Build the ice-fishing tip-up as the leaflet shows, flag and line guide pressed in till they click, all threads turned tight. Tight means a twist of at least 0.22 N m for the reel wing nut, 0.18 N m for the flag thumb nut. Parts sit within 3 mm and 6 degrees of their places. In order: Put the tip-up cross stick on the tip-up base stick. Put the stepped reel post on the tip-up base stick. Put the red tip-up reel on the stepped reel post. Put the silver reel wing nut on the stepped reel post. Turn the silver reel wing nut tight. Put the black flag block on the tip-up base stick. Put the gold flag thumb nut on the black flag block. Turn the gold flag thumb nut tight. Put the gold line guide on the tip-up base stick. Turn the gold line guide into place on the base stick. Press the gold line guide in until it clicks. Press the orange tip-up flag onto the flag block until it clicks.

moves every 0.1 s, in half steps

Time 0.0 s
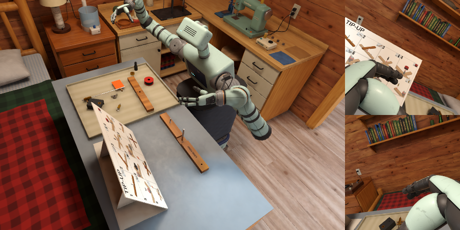C548 R442647546523545414405491470081t513490603i518589604m503590605e467689635 L525661423426524563564498577080t513510603i518411604m503411605e619708418

R502498502 L502496502
R504490504 L504490502e504488502
R508474506500500502500e518468512 L508474504498500502500e516468508
R512458506498500502500e527444521 L510456506e526444513
R510446506e531430521 L510446506e528428515
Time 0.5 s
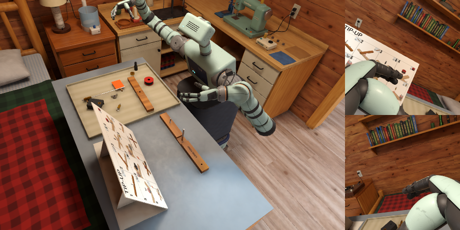C548 R443640547522545414405490470081t513490603i518589604m503590605e470682637 L526653424426524562564500577080t513510603i518411604m503411605e622701420

R506444506e534422519 L506444504e524426515
R500452502e530428517 L500454500e518434512
R498458500e526432515 L498458500e518436512
R498458500e526432513 L498458500e518436512
R500464500e518444508 L500462500e516444510
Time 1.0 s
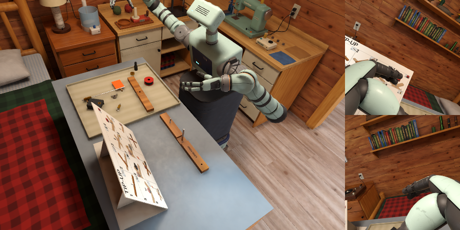C548 R443627547523545414405490470081t513490603i518589604m503590605e479662642 L526641424426524563564500577080t513510603i518411604m503411605e628682423

R500468502e508456504 L500466500e514448508
R496470500e502460502 L498468498e514446510
R496478498e504462502 L498478498e514450510
R496494498502500498500e500480500 L498494498502500498500
Re496498498
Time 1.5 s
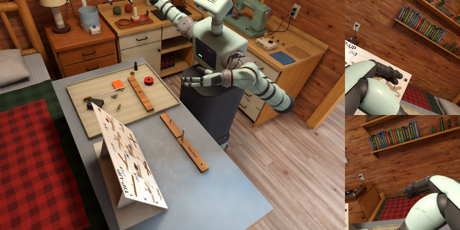C548 R442623546523545414405491470081t513490603i518589604m503590605e480652643 L525636423426524563564499576080t513510603i518411604m503411605e631670426

hold
hold
R504494504
L504494504
hold
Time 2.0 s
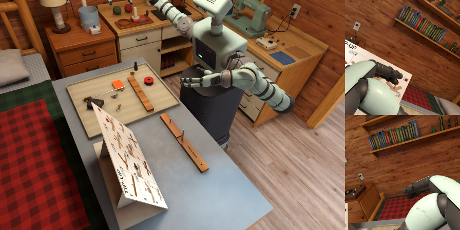C548 R442623546523545414405491470081t513490603i518589604m503590605e480652643 L525636423426524563564498577080t513510603i518411604m503411605e631670426

Ri501500500
Ri502500500m501500500
Rm502500500
hold
hold
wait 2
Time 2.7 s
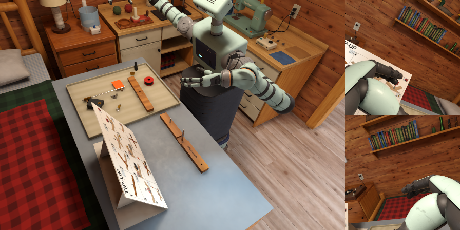C548 R442623546523545414405491470081t513490603i520589604m505590605e480652643 L525636423426524563564498577080t513510603i518411604m503411605e631670426

hold
R504496500498500500500
R508496496494498498500
R512496488490494494500e494506496
R517494480486490490500e492506494
R523490475478486485500e490510494
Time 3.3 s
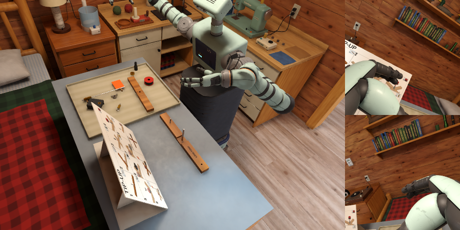C548 R444622543529538412406494466081t513490603i520589604m505590605e480653642 L525636423426524563564498577080t513510603i518411604m503411605e631670426

R525486471473484479500e490510494
R527482471467482473500e488514492
R527478471461482465500e486520492
R523474473457482457500e484520490
R517472476453484451500e484522490
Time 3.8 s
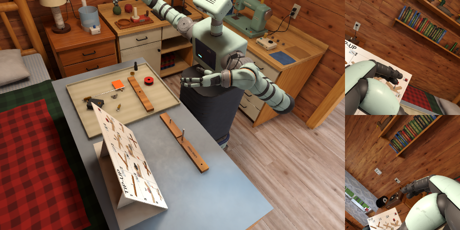C548 R451617535547502412412505453081t513490603i520589604m505590605e477656641 L525636423426524563564498577080t513510603i518411604m503411605e631670426

R504472482450486441500e482528488
R486478488446490431500e482528486
R464486493446494421500e482528486 Le500498498
R444504497448500411500
R428534500455506403500e482534484
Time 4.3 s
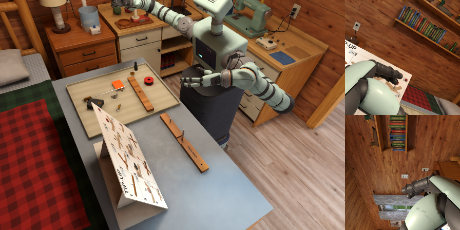C548 R443610531526428435432534435081t513490603i520589604m505590605e472663637 L525636423426524563564498577080t513510603i518411604m503411605e631670426

R416568500461512397500e482534482
R410606498469520391500e483532480
R420644500479526387500e485532480
R442682502491532386500e486530482
R474708507503536386500e485532476
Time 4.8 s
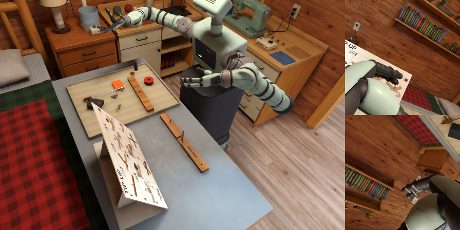C548 R418644531435435461474568432081t513490603i520589604m505590605e468672632 L525636423426524563564498577080t513510603i518411604m503411605e631670425

R497696522497538386500e487528476
R503638536473546395500e489514480
R501580544454554413500e492500486
R503554544448560427500e492498488
R509544540448562437500e492498488
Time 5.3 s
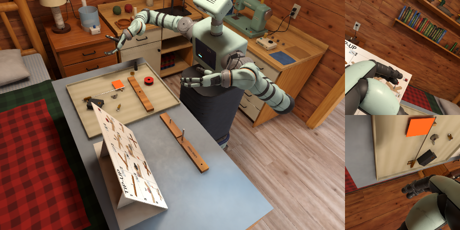C548 R417682542401512506502553415081t513490603i520589604m505590605e466675629 L525636423426524563564498577080t513510603i518411604m503411605e631670426

R513540538449564443500e492498486
R517534534451566449500e494496490
R521530531455566457500
R523524529459566463500
R521520525461562469500
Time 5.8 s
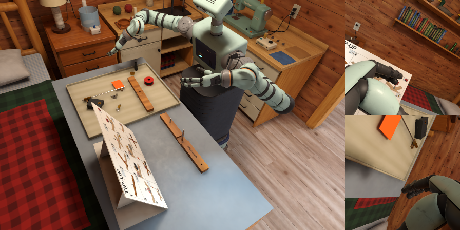C548 R423694552435564541461519410081t513490603i520589604m505590605e465674627 L525636423426524563564498577080t513510603i518411604m503411605e631670426

R519514521465560475500
R518510518469558479500e494500490
R516506516470554485500e494502488
R514504514474550489500e496500492
R512502512476546491500e496500492
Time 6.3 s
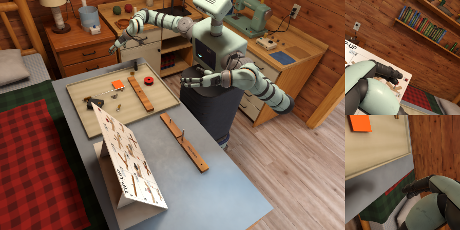C548 R428699557472586543422506438081t513490603i520589604m505590605e464673625 L525636423426524563564498577080t513510603i518411604m503411605e631670425

R510498510480542493500e496500494
R508498510484536496500e496500492
R506498508486530498500e498500496
R504498506488524500500e498500498
R502496506490520500500
